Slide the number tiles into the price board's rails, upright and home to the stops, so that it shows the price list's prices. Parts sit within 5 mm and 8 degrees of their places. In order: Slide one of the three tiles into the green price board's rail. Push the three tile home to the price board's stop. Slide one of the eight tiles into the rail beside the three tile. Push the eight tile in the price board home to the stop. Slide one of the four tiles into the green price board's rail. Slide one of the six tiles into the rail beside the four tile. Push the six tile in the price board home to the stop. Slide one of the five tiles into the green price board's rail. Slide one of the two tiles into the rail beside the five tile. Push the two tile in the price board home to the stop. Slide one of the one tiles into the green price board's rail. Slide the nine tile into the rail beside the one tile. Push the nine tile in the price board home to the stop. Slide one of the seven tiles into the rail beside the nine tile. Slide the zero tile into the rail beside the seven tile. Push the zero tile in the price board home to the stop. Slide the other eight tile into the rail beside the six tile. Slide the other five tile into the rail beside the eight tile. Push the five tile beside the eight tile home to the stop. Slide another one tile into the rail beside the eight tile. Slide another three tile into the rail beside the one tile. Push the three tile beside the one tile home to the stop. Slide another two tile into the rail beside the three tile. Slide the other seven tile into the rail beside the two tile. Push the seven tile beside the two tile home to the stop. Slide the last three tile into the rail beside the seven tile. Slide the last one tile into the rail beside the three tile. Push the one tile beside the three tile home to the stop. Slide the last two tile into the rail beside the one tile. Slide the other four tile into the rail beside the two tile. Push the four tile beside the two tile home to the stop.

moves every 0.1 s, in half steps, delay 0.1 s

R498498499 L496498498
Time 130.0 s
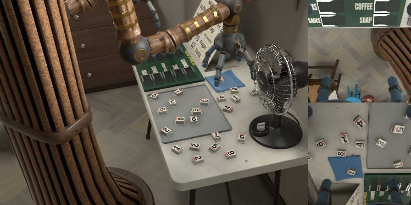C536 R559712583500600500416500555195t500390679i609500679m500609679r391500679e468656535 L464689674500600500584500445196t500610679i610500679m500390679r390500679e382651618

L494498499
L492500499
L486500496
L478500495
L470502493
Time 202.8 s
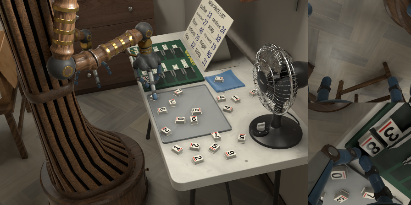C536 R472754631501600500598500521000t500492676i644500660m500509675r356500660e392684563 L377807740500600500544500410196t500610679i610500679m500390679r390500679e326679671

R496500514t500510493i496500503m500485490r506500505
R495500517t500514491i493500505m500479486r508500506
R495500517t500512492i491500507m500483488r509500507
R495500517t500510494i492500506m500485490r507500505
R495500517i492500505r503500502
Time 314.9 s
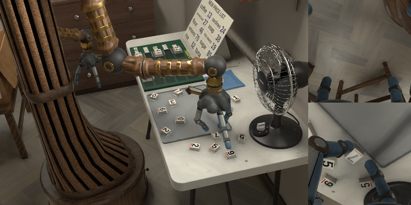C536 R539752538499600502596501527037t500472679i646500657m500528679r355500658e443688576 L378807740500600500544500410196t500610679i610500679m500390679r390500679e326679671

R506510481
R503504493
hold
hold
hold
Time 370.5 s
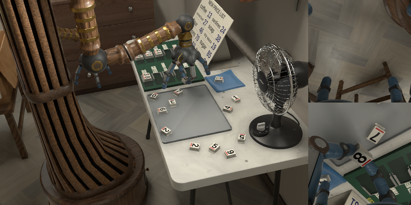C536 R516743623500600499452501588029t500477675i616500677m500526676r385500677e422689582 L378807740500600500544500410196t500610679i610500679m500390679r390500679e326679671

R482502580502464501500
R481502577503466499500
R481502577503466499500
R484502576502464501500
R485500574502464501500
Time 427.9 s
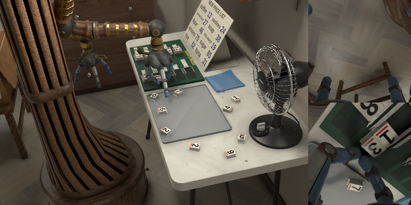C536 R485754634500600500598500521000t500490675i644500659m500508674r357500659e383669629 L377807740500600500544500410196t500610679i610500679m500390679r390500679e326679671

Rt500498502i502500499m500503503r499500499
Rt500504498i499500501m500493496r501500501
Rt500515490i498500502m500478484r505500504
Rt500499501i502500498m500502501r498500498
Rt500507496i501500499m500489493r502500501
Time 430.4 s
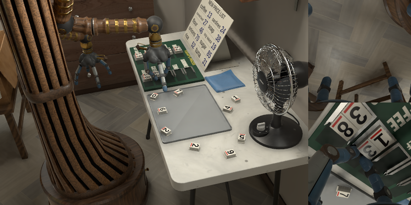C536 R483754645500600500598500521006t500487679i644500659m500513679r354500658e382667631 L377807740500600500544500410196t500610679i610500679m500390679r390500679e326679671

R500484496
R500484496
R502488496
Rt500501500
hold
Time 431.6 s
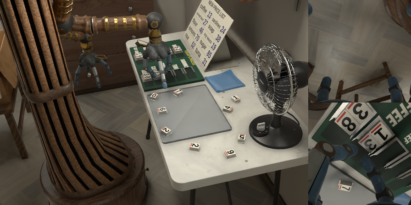C536 R483748644500600500598500521026t500476679i644500659m500522678r354500658e381667632 L377807741500600500544500410196t500610679i610500679m500390679r390500679e326679671

R520486435502508501500
R522490420502510501500
R526492411500510500500e523514493
R528492407500512500500
R528494403500512500500
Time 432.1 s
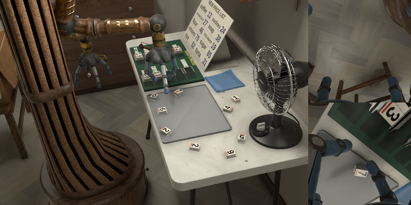C536 R490745624500600501599500512044t500468679i644500659m500531679r354500658e387670630 L377807740500600500544500410196t500610679i610500679m500390679r390500679e326679671

R528496403500510500500e537522486
R527498405498512499500
R526500407498512499500
R524502406500512500500e545524476
R525504404500512500500
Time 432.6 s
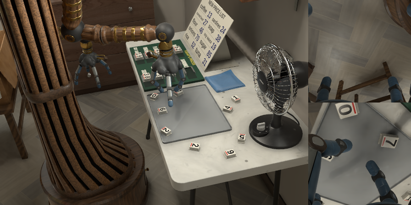C536 R497745598501600500600499501044t500468679i644500659m500531679r354500658e398677624 L377807741500600500544500410196t500610679i610500679m500390679r390500679e326679671

R526504402500512500500
R527502405500510500500e552526462
R526502407500510500500
R525504408500512500500
R525506408500512500500e545520452
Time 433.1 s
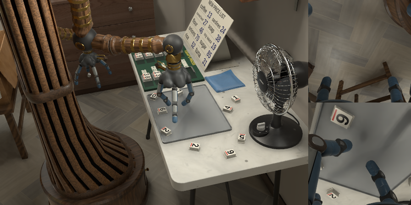C536 R504745574500600501600500492044t500468679i644500659m500531679r354500658e409682616 L378807740500600500544500410196t500610679i610500679m500390679r390500679e326679671

R525504408498512499500
R525506408498512499500
R524508406500512500500e534518423
R524506406500510500500
R524506406500510500500
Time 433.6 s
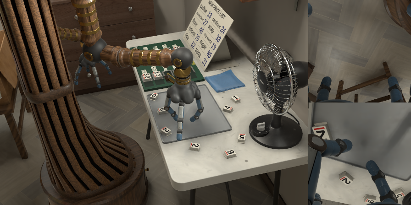C536 R512748546500600500598500479044t500468679i644500659m500531679r354500658e423689594 L378807740500600500544500410196t500610679i610500679m500390679r390500679e326679671

R523508408499512497500
R522510416499510497500
R516514430500508500500
R513514447500506500500
R508514466499504497500
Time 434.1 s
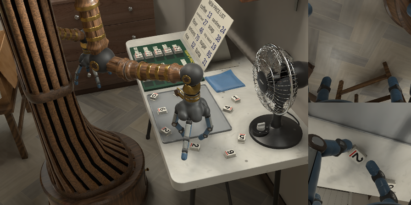C536 R518751524499600501595501470044t500468679i644500659m500532679r354500658e431689578 L378807740500600500544500410196t500610679i610500679m500390679r390500679e326679671

R503512484
R500506496
hold
hold
hold
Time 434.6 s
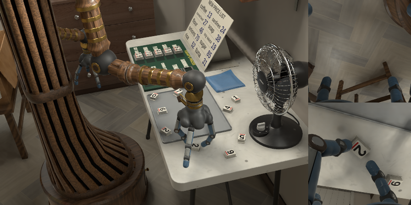C536 R519753520500600500595500469044t500468679i644500659m500532679r354500658e432689576 L378807740500600500544500410196t500610679i610500679m500390679r390500679e326679671

hold
hold
R497500503
hold
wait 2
R498504499
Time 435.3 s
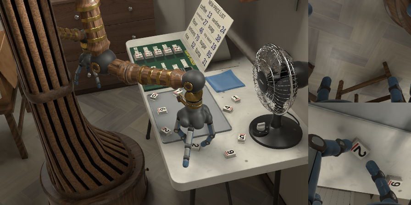C536 R519754521500600500595500469044t500468679i644500659m500532679r354500658e431689577 L378807740500600500544500410196t500610679i610500679m500390679r390500679e326679671

R497510501500502500500
R497514503
R495516502
R496516500
R497512501
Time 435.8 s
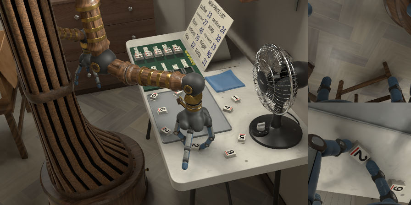C536 R518757521500600500595500468044t500468679i644500659m500532679r354500658e431689577 L378807740500600500544500410196t500610679i610500679m500390679r390500679e326679671

R497506501
hold
hold
Rt500503500i502500498m500497500
Rt500505500m500495500
Rt500505500m500494500
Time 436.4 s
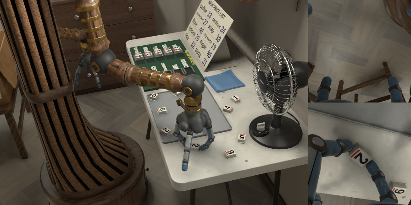C536 R518759521500600500595500468041t500469679i644500659m500531679r354500658e431689578 L378807740500600500544500410196t500610679i610500679m500390679r390500679e326679671

Rt500503499i502500498m500495498
Rt500512494i499500500m500482491r505500504
Rt500516492i495500504m500476487r508500506
Rt500517491i492500506m500476487r508500506
R498492499t500519490i493500505m500473485r508500506
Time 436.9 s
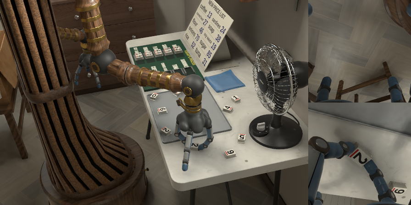C536 R518759521500600500595500468030t500475678i635500666m500524678r361500663e431689578 L378807740500600500544500410196t500610679i610500679m500390679r390500679e326679671

R498484499t500518490i496500503m500474485r508500506
R499478502i499500501r508500505
R500474504t500516491m500476486r508500505
R498472514500498500500t500516492m500477487r508500505
R495472531500496500500r508500504
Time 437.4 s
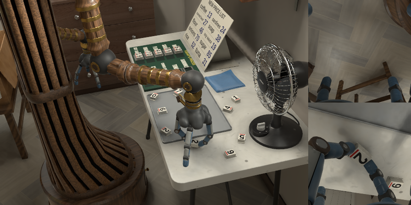C536 R518753522500600500595500469030t500475678i630500671m500524678r372500670e430689579 L378807740500600500544500410196t500610679i610500679m500390679r390500679e326679671

R490476552500494500500t500515492i499500500r508500504
R485480572500490500500m500478488r507500504
R482484584500488500500m500479488
R482484590502488501500t500514493i495500503m500479489r504500503
R483486593502488501500i493500504m500480489r504500502
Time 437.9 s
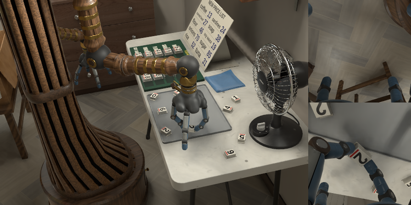C536 R515747542501600500597499477030t500475678i628500671m500524678r381500676e423689591 L378807740500600500544500410196t500610679i610500679m500390679r390500679e326679671

R484488596499488502500
R485490598499488502500
R485490598502488501500i497500501m500481490
R482490595502488501500e464488541
R483492593500488500500
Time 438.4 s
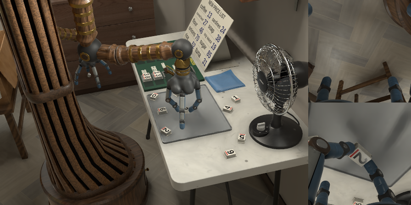C536 R510744569500600500599500489030t500475678i620500676m500524678r385500677e413686603 L378807740500600500544500410196t500610679i610500679m500390679r390500679e326679671

R483494593500488500500t500513493i497500501
R483498593502488501500
R485500594502488501500i497500501e471490526
R487500593502488501500
R487502595503488499500
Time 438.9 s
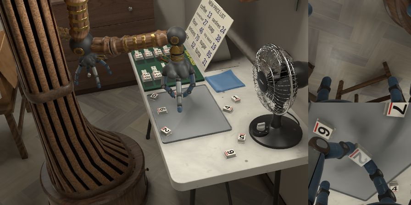C536 R506744596500600500600500501030t500475678i616500677m500524678r385500677e404683610 L378807740500600500544500410196t500610679i610500679m500390679r390500679e326679671

R485502594501488498500e476490515
R484504596500488500500
R484508596502488501500
R483512593503488499500e487492510
R484512591503488499500
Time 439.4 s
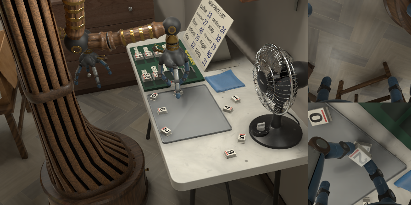C536 R502746623500600500599500512030t500475678i616500677m500524678r385500677e399681613 L377807740500600500544500410196t500610679i610500679m500390679r390500679e326679671

R482512590502488501500
R482514584502490501500e497498507
R487516564503492499500
R492518542503494499500
R496518520
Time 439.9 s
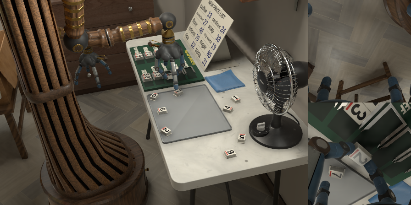C536 R498750643500600500598500521030t500475678i616500677m500524678r385500677e399681614 L378807741500600500544500410196t500610679i610500679m500390679r390500679e326679671

R500516504
R502510496
hold
R499498497
hold
hold
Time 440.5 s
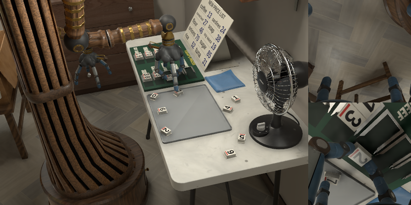C536 R498753644500600501598500521030t500475678i616500677m500524678r385500677e399681614 L377807741500600500544500410196t500610679i610500679m500390679r390500679e326679671

hold
R500498496
hold
R500500496
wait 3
Rt500514493i511500493r490500494
Ri512500493r488500493
